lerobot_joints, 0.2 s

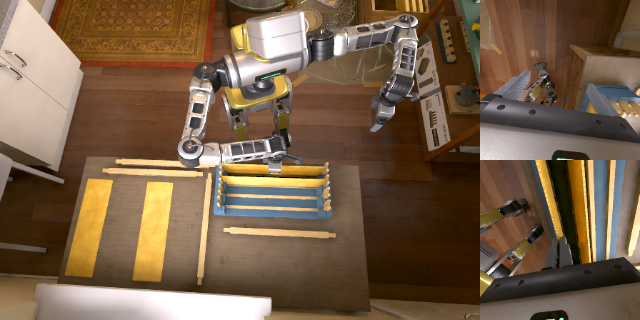R joints 96 28 -100 112 -88 82 13, 374 -66 157, 0 0 -100, 94 -34 0, 2. L joints 119 85 -105 122 -80 101 -82, 329 360 251, 0 0 -100, 87 -50 0, 110. Torso joints 451. Base. Camera 701 -254 1293, -33 6 -94, 29 96 -5
{"right_j1.pos": 95.6, "right_j2.pos": 28.4, "right_j3.pos": -99.8, "right_j4.pos": 112.1, "right_j5.pos": -88.0, "right_j6.pos": 81.6, "right_j7.pos": 13.0, "right_grip.pos": 2, "left_j1.pos": 119.0, "left_j2.pos": 84.8, "left_j3.pos": -104.7, "left_j4.pos": 121.8, "left_j5.pos": -80.1, "left_j6.pos": 100.7, "left_j7.pos": -82.2, "left_grip.pos": 100, "t1.pos": 450.7, "forward.pos": 0.0, "left.pos": 0.0, "turn_left.pos": 0.0}

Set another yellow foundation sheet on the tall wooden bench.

{"right_j1.pos": 99.1, "right_j2.pos": 28.7, "right_j3.pos": -96.5, "right_j4.pos": 112.2, "right_j5.pos": -83.4, "right_j6.pos": 85.1, "right_j7.pos": 12.5, "right_grip.pos": 0, "left_j1.pos": 119.0, "left_j2.pos": 84.8, "left_j3.pos": -104.7, "left_j4.pos": 121.9, "left_j5.pos": -80.1, "left_j6.pos": 100.7, "left_j7.pos": -82.2, "left_grip.pos": 100, "t1.pos": 450.8, "forward.pos": 0.0, "left.pos": 0.0, "turn_left.pos": 0.0}
